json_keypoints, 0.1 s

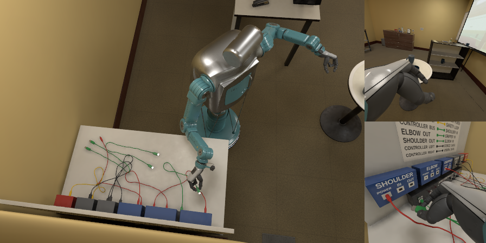R 428 -567 166, 66 -20 -73, -29 -96 0, 2, tips 16 35 124, 16 59 125, 7 45 63. L 391 559 232, 69 -32 -64, -42 -91 0, 17, tips 15 -25 124, 15 -69 125, 6 -43 74. Base. Camera 610 -732 1781, -32 20 -92, 62 79 -4
{"right": {"points": [348.6, -542.7, 253.4, 430.9, -556.0, 166.3, 424.3, -577.4, 166.3], "thumb": [15.8, 34.5, 123.7], "index": [16.2, 58.9, 124.5], "middle": [6.8, 45.0, 62.7]}, "left": {"points": [307.7, 597.8, 309.3, 383.1, 542.2, 232.1, 398.6, 575.5, 232.0], "thumb": [14.9, -24.7, 124.4], "index": [15.2, -69.4, 125.4], "middle": [6.3, -43.4, 73.7]}, "base": [0.0, 0.0, 0.000]}

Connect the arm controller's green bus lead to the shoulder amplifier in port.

{"right": {"points": [380.1, -544.1, 258.4, 456.6, -576.6, 171.3, 446.6, -593.9, 171.3], "thumb": [20.8, 64.5, 109.7], "index": [21.2, 29.9, 109.5], "middle": [6.8, 45.0, 62.8]}, "left": {"points": [307.7, 598.0, 308.9, 383.1, 542.2, 231.7, 398.6, 575.7, 231.6], "thumb": [14.4, -24.8, 124.7], "index": [15.1, -69.0, 125.4], "middle": [5.8, -43.5, 73.3]}}
